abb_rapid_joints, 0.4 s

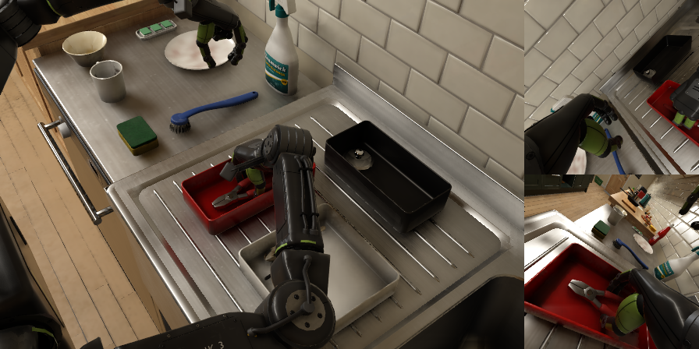R joints 74 10 -73 72 90 -63 -30, 508 98 914, -1 4 -100, 8 100 4, 43, tips 15 18 124, 24 75 125, 7 78 125, -10 42 56, -22 41 51. L joints 106 54 -84 93 83 -76 29, 557 262 1104, -1 0 -100, -98 20 1, 28, tips 16 -25 124, 24 -68 125, 6 -68 125, -10 -40 66, -21 -39 60. Torso joints 395. Camera 143 -501 1688, 38 57 -73, 83 -56 -2
T_ROB_R: MoveAbsJ [74.1,9.7,-73.1,71.9,89.6,-63.4,-29.8], vmax, fine, tool0;
T_ROB_R: g_MoveTo 42.6;
T_ROB_R: Set_thumb [15.0,18.5,123.9];
T_ROB_R: Set_index [23.9,74.7,125.2];
T_ROB_R: Set_middle [6.6,77.5,124.6];
T_ROB_R: Set_ring [-9.7,41.8,56.2];
T_ROB_R: Set_little [-21.6,41.1,51.3];
T_ROB_L: MoveAbsJ [105.6,53.8,-84.3,92.7,83.0,-75.7,28.9], vmax, fine, tool0;
T_ROB_L: g_MoveTo 28.0;
T_ROB_L: Set_thumb [15.5,-25.2,124.4];
T_ROB_L: Set_index [24.1,-68.2,125.3];
T_ROB_L: Set_middle [6.0,-68.2,125.1];
T_ROB_L: Set_ring [-9.7,-40.1,65.9];
T_ROB_L: Set_little [-21.3,-39.5,59.7];
Set_torso [394.8];

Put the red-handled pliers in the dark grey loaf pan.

T_ROB_R: MoveAbsJ [77.0,10.1,-72.9,73.0,91.5,-65.0,-28.1], vmax, fine, tool0;
T_ROB_R: g_MoveTo 27.8;
T_ROB_R: Set_thumb [17.9,45.5,116.9];
T_ROB_R: Set_index [22.5,61.3,123.1];
T_ROB_R: Set_middle [6.2,65.4,121.5];
T_ROB_R: Set_ring [-10.5,42.5,55.6];
T_ROB_R: Set_little [-21.5,41.7,50.7];
T_ROB_L: MoveAbsJ [105.8,53.9,-84.3,93.0,83.0,-75.8,29.1], vmax, fine, tool0;
T_ROB_L: g_MoveTo 27.9;
T_ROB_L: Set_thumb [15.4,-25.3,124.4];
T_ROB_L: Set_middle [6.2,-68.4,125.6];
T_ROB_L: Set_ring [-9.8,-40.0,65.8];
T_ROB_L: Set_little [-21.1,-39.5,59.8];
